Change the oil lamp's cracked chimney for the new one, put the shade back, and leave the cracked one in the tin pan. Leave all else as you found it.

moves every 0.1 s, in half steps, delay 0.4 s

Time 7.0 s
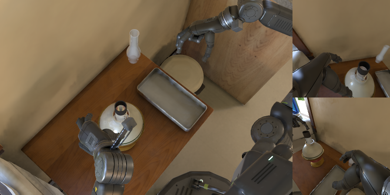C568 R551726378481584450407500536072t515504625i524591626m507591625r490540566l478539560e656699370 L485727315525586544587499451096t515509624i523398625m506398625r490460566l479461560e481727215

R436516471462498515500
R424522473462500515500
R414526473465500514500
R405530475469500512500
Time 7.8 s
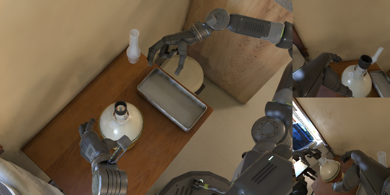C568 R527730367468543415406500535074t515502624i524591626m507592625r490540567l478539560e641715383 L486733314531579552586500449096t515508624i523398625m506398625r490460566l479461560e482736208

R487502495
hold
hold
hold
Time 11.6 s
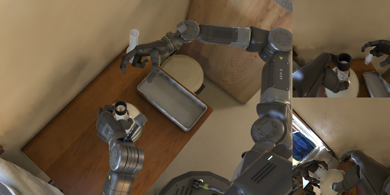C568 R508735363466527410406499535074t515502624i524591626m507592625r490540567l478539560e624728389 L495740330531579552586500449048t515486624i523423625m506422625r491460561l479460556e484739224

L504394499
L502384500
L500380498r500499499l500499499
L501380496e510416524
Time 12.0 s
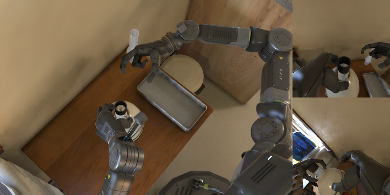C568 R508735363466527410406499535074t515502624i524591626m507592625r490540567l478539560e624728389 L495735330531579552586500449048t515486624i523423625m506423625r490460558l479460553e484735224

L497386493e513418519
L490394490500498502500r499499499e513426515
L471416480500494500500e510444502
L449446468500488500500
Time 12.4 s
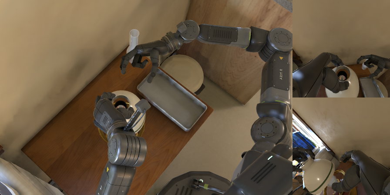C568 R508735363466527410406499535074t515502624i524591626m507592625r490540567l478539560e624728389 L496713330531579552586500449048t515486624i523423625m506423625r490459557l478459552e484721230

L427470455502482500500
L417494447502480500500
L409506446500478500500
L408510447500478500500
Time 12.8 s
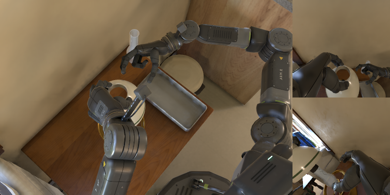C568 R508736363466527410406499535074t515502624i524591626m507592625r490540567l478539560e624728389 L493693329530580552587500450048t515486624i523423625m506423625r490458556l478458551e486706232

L421508454500482500500
L440504464500486502500
L464500475500492502500
L486498487
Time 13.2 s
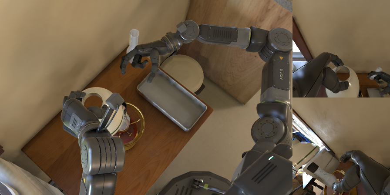C568 R508736363466527410406499535074t515502624i524591626m507592625r490540567l478539560e624728389 L476690320523580556593500462048t515486624i523423625m506423625r489458556l478458551e484706225

hold
hold
hold
hold
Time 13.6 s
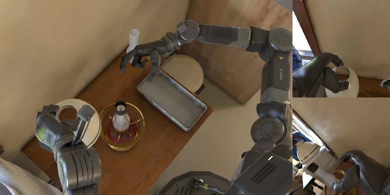C568 R508735363466527410406499535074t515502624i524591626m507592625r490540567l478539560e624727389 L463692313517580558596500472048t515486624i523423625m506423625r489458556l478458551e483708219

R496500481t500506500i500496500m500494500 L501496496
R489502463i500490500m500490500
R479506441t500506500m500495500
R473508428t500505500i500496500m500495500
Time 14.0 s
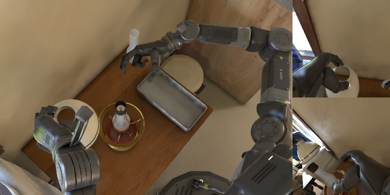C568 R508735363466527410406499535074t515502624i524591626m507592625r490540567l478539560e624727389 L463692313517580558596500472048t515486624i523423625m506423625r489458556l478458551e483708219

R471512419t500504501r500500499
R471514417t501516499i500494499m499491499r500500498l500500498
R473512417t500502500i500499500m500499500r500500499l501500500
R475508422t500513498i500493499m500494499r500500499l501500499
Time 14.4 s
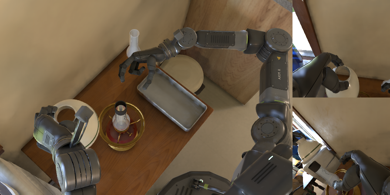C568 R505737355466527410406499535060t515508624i524582626m507584625r490540567l478539560e622729389 L463692313517580558596500472048t515486624i523423625m506423625r489458556l478458551e483708219

R480504437t499494500i500502500m500503500r500500501l500500501
R485502452i500502500
R493500474
hold
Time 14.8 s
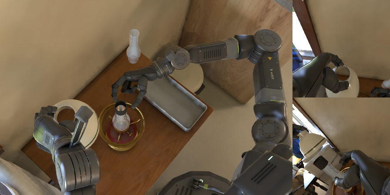C568 R499740339466527410406499535047t516517624i524579625m506579625r490540565l479539559e615732390 L462692313517580558596500472048t515486624i523423625m506423625r489458556l478458551e483708219

R500498498
hold
hold
Rt500506500i500494500m500495500
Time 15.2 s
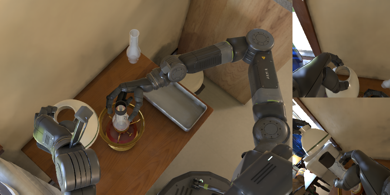C568 R496741331466527410406499535053t515513624i524581625m506581625r490540566l478539560e609732391 L462692312517580558596500472048t515486624i523423625m506423625r489458556l478458551e483708219

Rt500512500i500489500m500489500
Rt500512500i500488500m500489500
Rt500507500i500493500
Ri500498500m500499500r500500499l501500499
Rt501510498i499497499m500497499r500500497l501500497
Rt502516496i499494498m500494498
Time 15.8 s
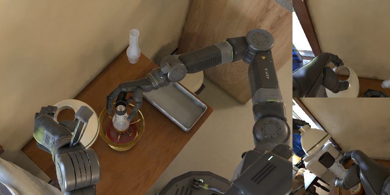C568 R496741332466527410406499535038t515520624i524573625m506574625r490540566l478539560e609732391 L463692313517580558596500472048t515486624i523423625m506423625r489458556l478458551e483708219

Rr500500497l501500497
Rt501516496i499491498m500491497r500500497l501500497
Rr500500497
Rr500500497l500500498
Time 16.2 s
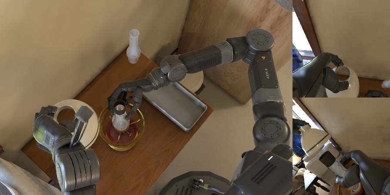C568 R496741332466527410406499535031t515524624i523570625m506571625r490540564l479539558e609732391 L463692313517580558596500472048t515486624i523423625m506423625r489458556l478458551e483708219

Rr500500497l500500498
R501490496e498490502
R501476496r500501498l500501498
R503458496
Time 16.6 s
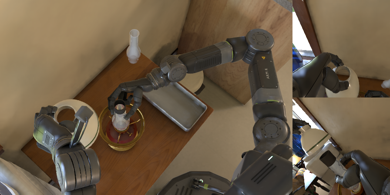C568 R496741332466527410406499535030t515525624i523569625m507570625r490540560l479539554e609732391 L463692313517580558596500472048t515486624i523423625m506423625r489458556l478458551e483708219

R503444496
R503440496r499501499l500501499
R501448496
R501466496
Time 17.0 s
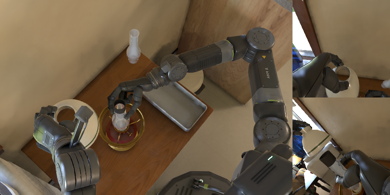C568 R496738331466527410406499535030t515525624i523569625m507570625r491540558l479540552e609731391 L462692313517580558596500472048t515486624i523423625m506423625r489458556l478458551e483708219

Rr500502499l500501499
hold
hold
R506494499501504494500
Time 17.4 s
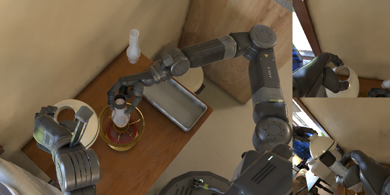C568 R496728331466528410406499535030t514525624i523569625m507570625r490541557l478541551e608727391 L463692312517580558596500472048t515486624i523423625m506423625r489458556l478458551e483708219

R510490502505508487500
R515486507508514479500
R520482510511518474500
R524482513512522470500
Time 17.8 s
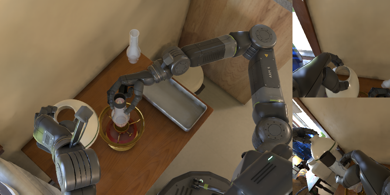C568 R496727331466528410406499535030t514525624i523569625m507570625r490543556l478542550e608727391 L462692313517580558596500472048t515486624i523423625m506423625r489458556l478458551e483708219

R524480515512524470500
R522480514512524470500
R520480512512522468500
R520484512512522468500
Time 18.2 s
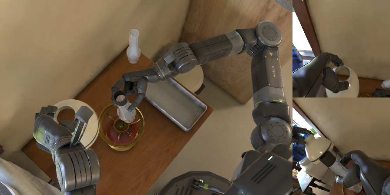C568 R499725334462538416411511545030t514525624i523569625m507570625r490543556l478542550e610722391 L463692313517580558596500472048t515486624i523423625m506423625r489458556l478458551e483708219

R522486512512522468500e474468499
R524488513512522468500e472466497 Le500496498
R524492513512522468500
R524496515512522468500
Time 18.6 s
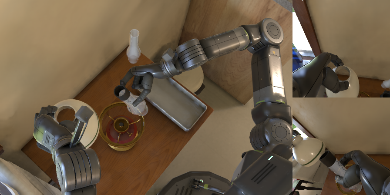C568 R503723337459553426424525560030t514525624i523569625m507570625r490543556l478542550e609718391 L463692313517580558596500472048t515486624i523423625m506423625r489458556l478458551e483708219

R524502515511522465500
R523504517511522465500
R524508515512522468500
R523512517512522468500
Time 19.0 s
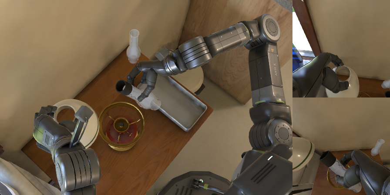C568 R507722341461568437442535573030t514525624i523569625m507570625r490543556l478542550e604711391 L462692313517580558596500472048t515486624i523423625m506423625r489458556l478458551e483707219

R525518517512522468500
R527524519512522468500
R526530521512522468500e477486493
R526538525512522468500t503515496m499491497e483478491
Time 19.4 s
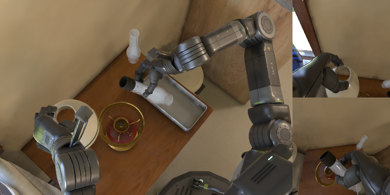C568 R512724346469580449463540584030t514525624i523569625m507570625r490543556l478542550e598706390 L462692313517580558596500472048t515486624i523423625m506423625r489458556l478458551e483707219

R527544528512522468500e491474492
R529554528512522468500e493476493
R529560530512524468500e492474490
R528576532512524468500e490476490
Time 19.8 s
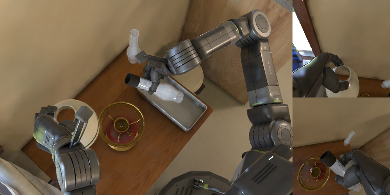C568 R518730351481589460486538591030t514525624i523569625m507570625r490543556l478542550e593703389 L463692313517580558596500472048t515486624i523423625m506423625r489458556l478458551e483707219

R528582536512522468500e484478489
R532586537512522468500e479492494
R538592536512522468500t500516496i500492499m500492498e472514499
R538596536512522468500e467530502
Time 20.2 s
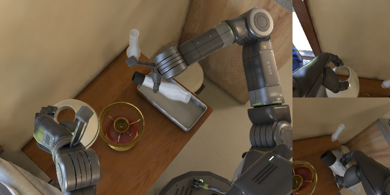C568 R524743358496595469509531595030t516525624i523569625m506570625r490543556l478542550e592698387 L463692312517580558596500472048t515486624i523423625m506423625r489458556l478458551e483707219

R534596537512522468500e463534501
R528596532512520472500e462536499 Lt502482498i499509499r500499500
R524596525508516479500e465538499
R516580513504508489500
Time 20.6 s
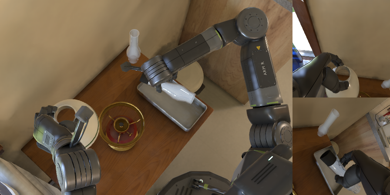C568 R532764367516596477532517593030t515525624i524569626m506570625r490543556l478542550e587699386 L463692312517580558596500472048t515486624i523423625m506423625r489458556l478458551e483707219

R507556503503504494500
R502526498
hold
hold
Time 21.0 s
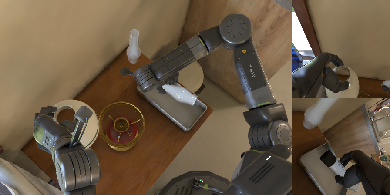C568 R537781373528594479544507590030t515525624i524569626m506570625r490543556l478542550e581704386 L462692313517580558596500472048t515486624i523423625m506423625r490457556l478458551e483707219

hold
hold
R499508496
R497520495
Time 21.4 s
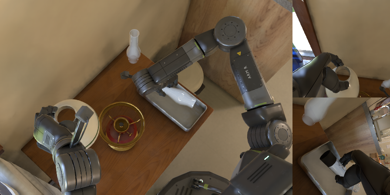C568 R538787373529594480545505589030t515525624i524569626m506570625r490543556l478542550e579708386 L463692312517580558596500472048t515486624i523423625m506423625r490457556l478458551e483708219

R497532495
R497534495
R495532495
R497524495
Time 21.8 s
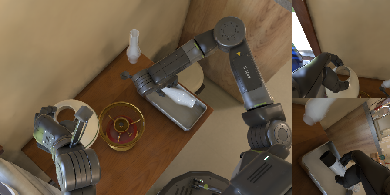C568 R537788373529594480544505589030t515525624i524569626m506570625r490543556l478542550e579708386 L463692313517580558596500472048t515486624i523423625m506423625r490457556l478458551e483708219

R498512498
hold
hold
hold
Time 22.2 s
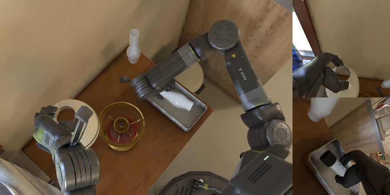C568 R536795373529594480545505589030t515525624i524569626m506570625r490543556l478542550e576712385 L462692313517580558596500472048t515486624i523423625m506423625r490457556l478458551e482708219

R500498498t501508499i499496499m500495499
R500500498t500499500i500499500m500499500
Ri500501500m500501500
Rt500499500i500502500m500502500
Rt500499500i500503500m500503500
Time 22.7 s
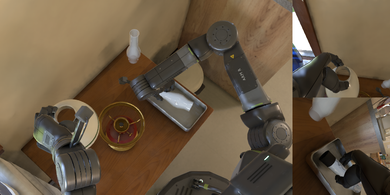C568 R536797373529594480545505589030t515525624i524569626m506570625r490543556l478542550e575713385 L463692313517580558596500472048t515486624i523423625m506423625r490457556l478458551e482708219

R502494498t500498500i500503500m500503500
R502476498t500492500i500509500m500508500r500500503l500499503
R502454498t500487500i500513500m500513500r500499504
R498424500502500502500t500485500i500515500m500515500r500498507l501498506e518464501
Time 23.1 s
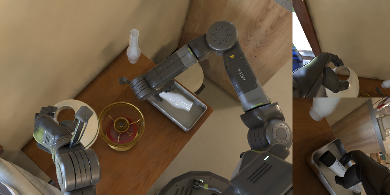C568 R536797373529594480544505589034t515522624i524570626m506572625r490543556l478542550e575713385 L462692313517580558596500472048t515486624i523423625m506423625r490457556l478458551e482708219

R493400503501500504500m500509500l500499503e522454500
R483388513502498509500m500504500r500501503e525452499
R475386524504496511500r500500502l500500502e525456497
R471392533507496516500r500500502e525460497
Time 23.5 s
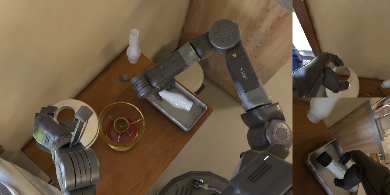C568 R536791373529594480544505589054t515513624i524582626m506582626r490542559l478541553e576711386 L462692313517580558596500472048t515486624i523423625m506423625r490457556l478458551e483708219

R472408537508496520500e527470499
R477426542511494529500l500500502e540480504
R485444544514492533500r500499501
R494462544513492537500
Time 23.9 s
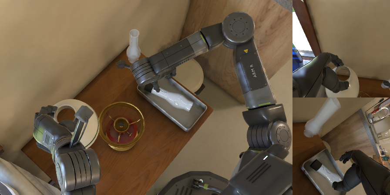C568 R532769377523596482542507590069t515505624i524589626m507589626r490541564l478540557e582702385 L463692313517580558596500472048t515486624i523423625m506423625r490457556l478458551e482707220

R496472542513492537500l501499501
R498480542515492538500
R498486540515492538500
R499490538515492538500
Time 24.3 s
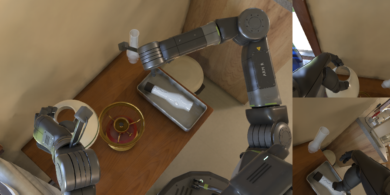C568 R527756386504599490537508593069t515505624i524589626m507589626r490540566l478540559e590698386 L462692313517580558596500472048t515486624i523423625m506423625r490457556l478458551e482708220

R501494537513490537500
R503496537513490537500
R505498536515492538500
R503500535515492538500
